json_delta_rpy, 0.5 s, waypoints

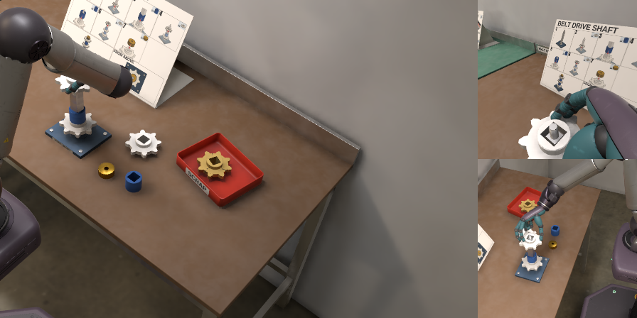R 505 137 216, -19 63 -75, 93 37 7, 64, tips 14 5 125, 23 77 125, 5 91 125, -10 43 55, -22 42 51. Camera -409 -765 1320, 63 28 -73, 54 -83 15

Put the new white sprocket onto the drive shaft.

{"arm": {"position": {"x": -0.2, "y": -0.3, "z": -27.5}, "grip": 0.52, "thumb": {"thumb_x": 0.1, "thumb_y": 19.2, "thumb_z": -0.9}, "index": {"index_x": -0.4, "index_y": -1.8, "index_z": -0.2}, "middle": {"middle_x": 0.6, "middle_y": -17.6, "middle_z": -2.2}, "ring": {"ring_x": -0.1, "ring_y": 0.2, "ring_z": -0.3}, "little": {"little_x": 0.7, "little_y": -0.8, "little_z": 0.7}}}
